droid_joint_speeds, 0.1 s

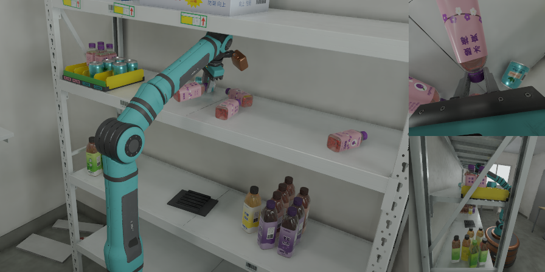R joints 15 -6 74 20 100 26, 580 -58 582, 26 28 -92, 52 77 38, 30. Base. Camera -874 -625 1043, 85 33 -40, 38 -92 5

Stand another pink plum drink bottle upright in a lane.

[-0.22, -0.03, 0.01, 0.13, -0.26, 0.00, 1.00, 0.000, 0.000, 0.00]
